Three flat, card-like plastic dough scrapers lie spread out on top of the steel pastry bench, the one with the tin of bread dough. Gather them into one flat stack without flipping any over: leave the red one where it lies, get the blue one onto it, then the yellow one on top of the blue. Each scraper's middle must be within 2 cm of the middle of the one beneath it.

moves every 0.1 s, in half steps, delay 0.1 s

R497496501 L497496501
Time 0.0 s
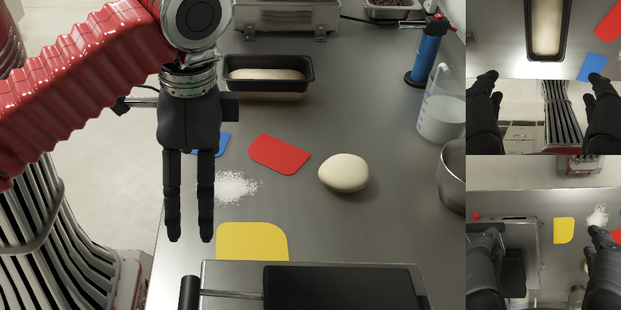C542 R485605354500600500502500600126t518426647i518574647m482574647r482426647e416580325 L490605489500600500498500400126t518574647i518426647m482426647r482574647e445576550

R496500516500502500500t500504500i500496500m500496500r500504500e500492500
R496504538500504500500t500507500i500493500m500493500r500507500e503484504
R493508564500506500500t500510500i500490500m500490500r500510500e504476505 L498498499
R493514587501506498500t500510500i500490500m500490500r500510500e514470512
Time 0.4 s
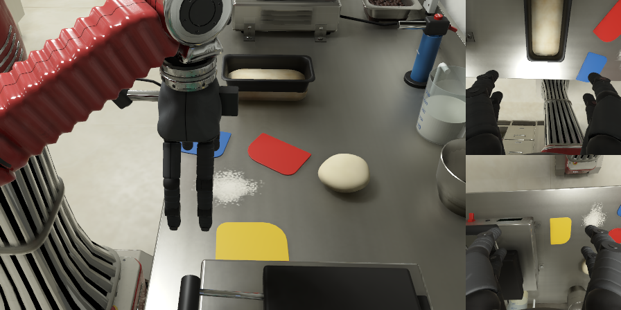C542 R485606362500600500505500600117t518433647i518567647m482567647r482433647e417576326 L490605489500600500498500400126t518574647i518426647m482426647r482574647e445576550

R493520596500506500500t500509500i500490500m500490500r500510500e519472519 Le499504502
R493520600500506500500t500507500i500496500m500496500r500504500e526478527
R490528601500506500500t500505500i500496500m500496500r500504500
R492530602503506499500t500498501i500494501m500494501r500506501
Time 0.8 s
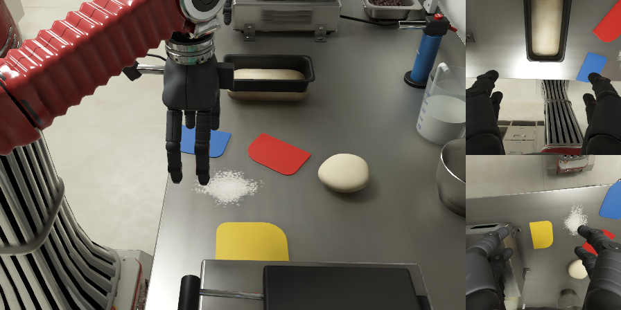C542 R484612384500600499510501600099t518443647i518558647m482558647r482441647e423572332 L490605489500600500498500400126t518574647i518426647m482426647r482574647e445576550

R493532598503506499500t500510501i500475500m500475500r500525500
R491534599502506501500t500498499i500499499m500499499r500501499
R490536596500506500500t500501499i500502499m500502499r500498499 L497496501
R492540597500506500500i500512499m500512499r500488499
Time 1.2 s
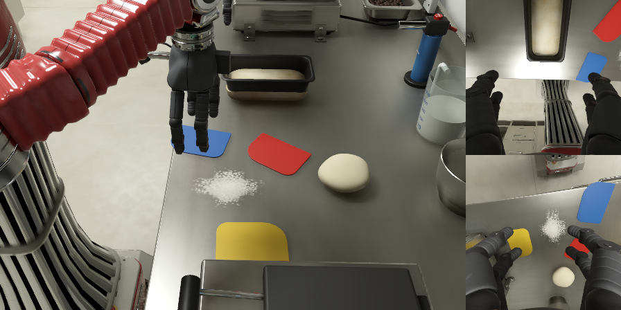C542 R482620406500600500515501599089t518444647i518550647m482550647r482450647e432575343 L490605489500600500498500400126t518574647i518426647m482426647r482574647e445576550

R492542593501506498500
R492548593501508498500
R492556588500508500500
R493560582502506501500
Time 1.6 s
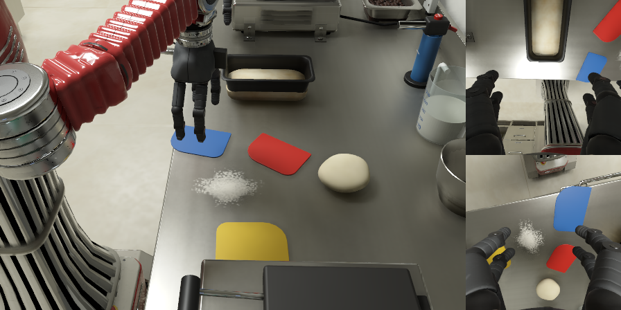C542 R481632426500600499520501598095t518444647i518555647m482555647r482445647e440580356 L490605489500600500498500400126t518574647i518426647m482426647r482574647e445576550

R495558565503504499500
R496550543501504498500
R496542529501504498500e507552526
R496542525501504498500e498598529
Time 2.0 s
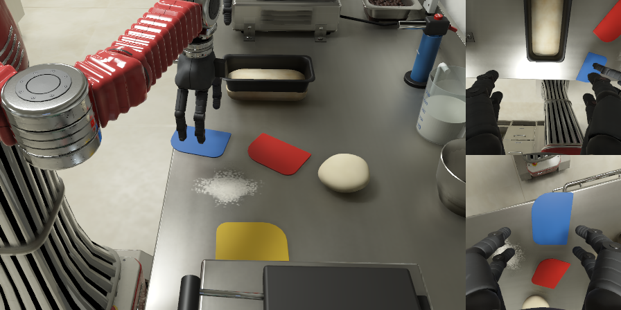C542 R480644437500600500523500597095t518444647i518555647m482555647r482445647e444589364 L490605489500600500498500400126t518574647i518426647m482426647r482574647e445576550

R496540516500504500500e490608524
R496532507500506500500e489574517
R498516504e494534508
hold
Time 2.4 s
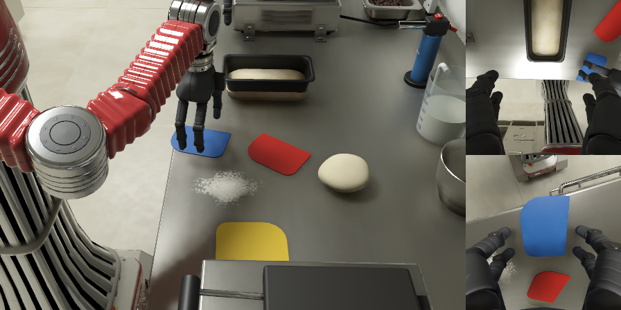C542 R480651440500600500527500596095t518444647i518555647m482555647r482445647e442605368 L490605489500600500498500400126t518574647i518426647m482426647r482574647e445576550

R498498499
hold
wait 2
R497494501
R496494500
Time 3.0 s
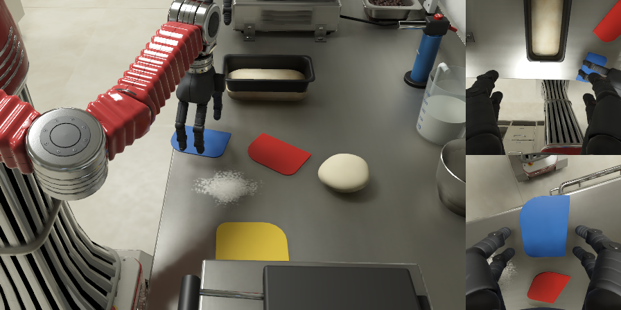C542 R480651440500600500527500596095t518444647i518555647m482555647r482445647e442605368 L490605489500600500498500400126t518574647i518426647m482426647r482574647e445576550

hold
R498496499
hold
hold
R495512502500498500500
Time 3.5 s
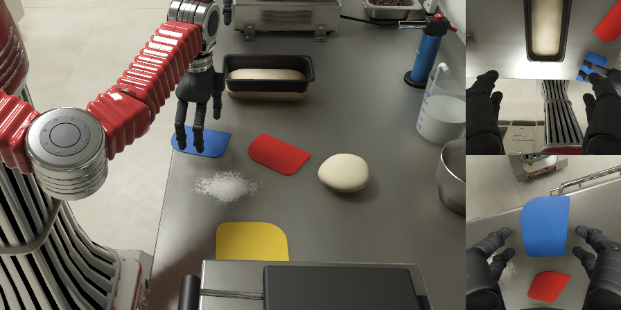C542 R480651439500600500527500596095t518444647i518555647m482555647r482445647e442605368 L490605489500600500498500400126t518574647i518426647m482426647r482574647e445576550

R492532503
R492538503500498500500
R497528501
R497518501
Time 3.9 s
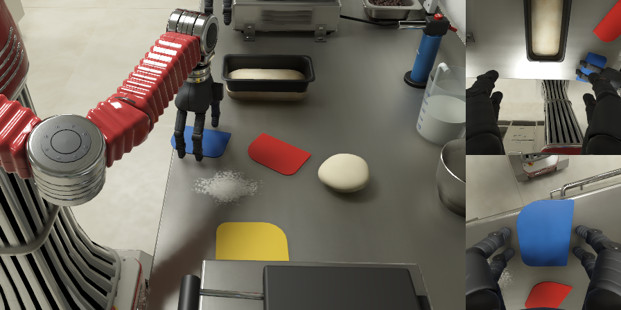C542 R479657440500600500525500597095t518444647i518555647m482556647r482444646e441608368 L490605489500600500498500400126t518574647i518426647m482426647r482574647e445576550

R498516499t500502500i500499500m500499500r500501500
R498514499t500503500i500498501m500498501r500503501
R501512498t500509500i500490501m500490501r500511501
Rt500514500i500482501m500482501r500519501
R501510498t500515500i500478500m500478500r500524501
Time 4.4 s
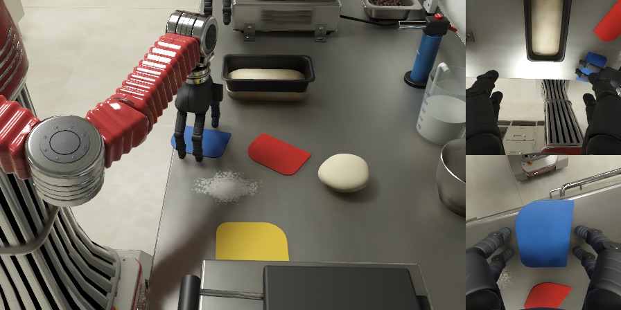C542 R479657440500600500525499597090t518448647i518554647m482554647r482445646e441608368 L489605489500600500498500400126t518574647i518426647m482426647r482574647e445576550

Rt500512499i500480499m500480499r500521500
R500512496i500488499m500488499r500513499
R500512496t500507499i500489499m500490499r500511499
Rt500505500i500488499m500488499r500512499
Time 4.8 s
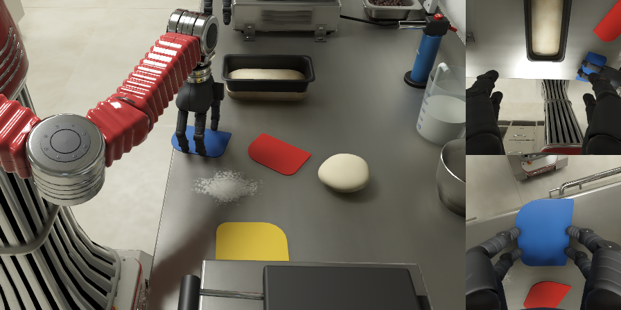C542 R480657440500600500525500597065t518461646i518541647m482541647r482458646e441608369 L489605489500600500498500400126t518574647i518426647m482426647r482574647e445576550

Rt500506500i500486499m500487499r500514499
Rt500507500m500486499r500515499
R500510496
hold
Ri500485498
Rt500506499
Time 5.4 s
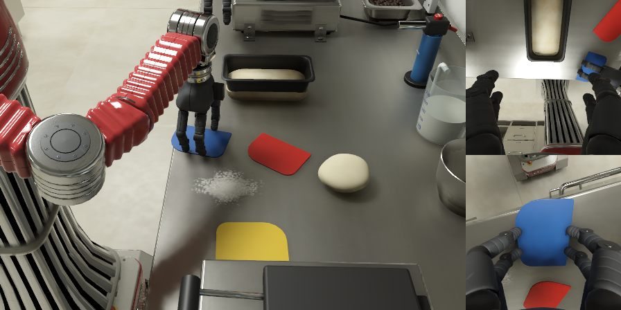C542 R480657440500600500525500597064t518461646i518541647m482541647r482458646e441608369 L490605489500600500498500400126t518574647i518426647m482426647r482574647e445576550

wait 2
R502494496500500500500
R508488493
R525474491500508500500
R542460488500516500500
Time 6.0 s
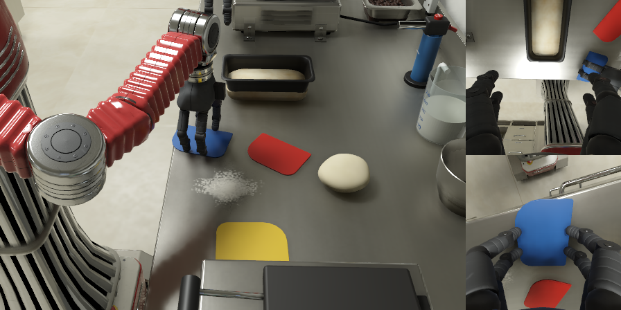C542 R482655439500600500526500597064t518461646i518541647m482540647r482458647e442607369 L490605489500600500498500400126t518574647i518426647m482426647r482574647e445576550

R565460484500518500500
R582472478498518499500
R589484477498520499500
R591494478500520500500
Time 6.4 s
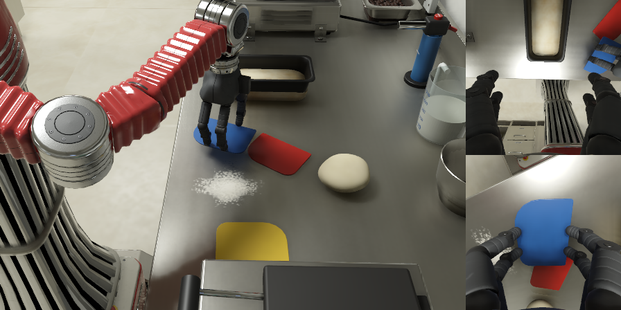C542 R497649435500600500539500592064t518460646i518541647m482540647r482458647e445600375 L490605489500600500498500400126t518574647i518426647m482426647r482574647e445576550

R584504479501520498500
R568514482499518497500
R553520485499518497500
R534524491499518497500
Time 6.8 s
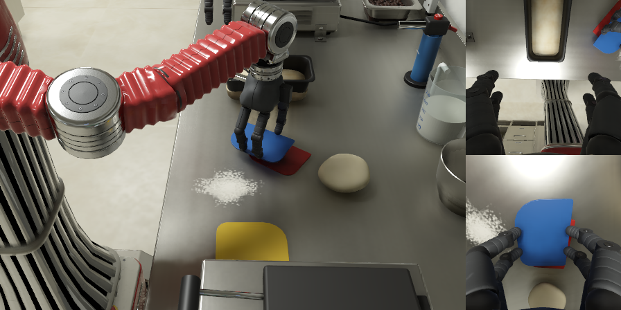C542 R514651431499600500552501585064t518460646i518541647m482540647r482458647e447597385 L490605489500600500498500400126t518574647i518426647m482426647r482574647e445576550

R518522496499512497500
R507516499
R500506500
hold
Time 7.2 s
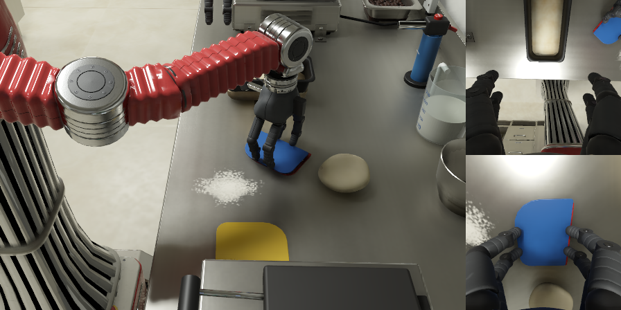C542 R518656430500600500558500581064t518460646i518541647m482540647r482458647e447598388 L490605489500600500498500400126t518574647i518426647m482426647r482574647e445576550

R498498499
hold
Rm500487498
Rt500502500i500492499m500493499r500509499
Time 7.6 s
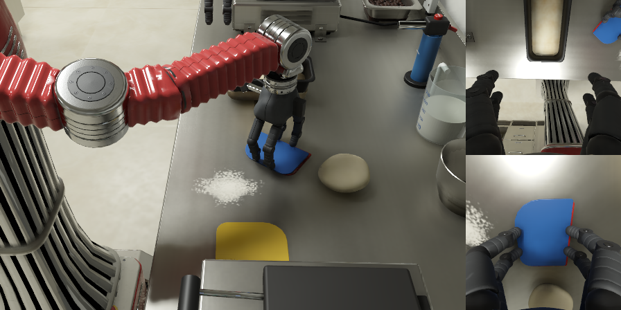C542 R518656430500600500558500581064t518460646i518541647m482540647r482458647e447598388 L490605489500600500498500400126t518574647i518426647m482426647r482574647e445576550

R498496499t500493500i500504500m500504500r500498500
Rt500487500i500512500m500512500r500490500
R498492499t500498500i500502500m500502500r500501500
R496484495t500499500i500502500m500503500r500498500
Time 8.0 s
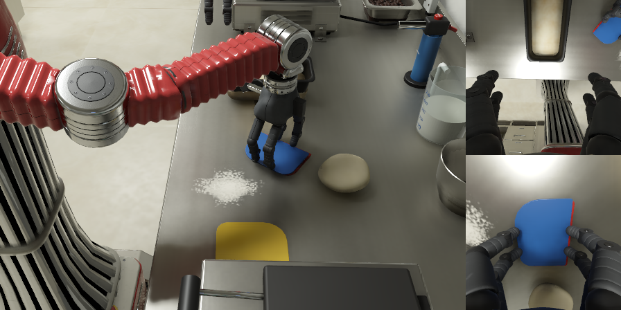C542 R518656430500600500558500581078t518452646i518546647m482546647r482453647e447598388 L490605489500600500498500400126t518574647i518426647m482426647r482574647e445576550

R493476487500498500500t500499500i500502499m500502499r500498499
R489470465500488500500t500493500i500507500m500507500r500492500
R483470441500478500500t500490500i500510500m500510500r500490500
R477474415500474500500t500493500
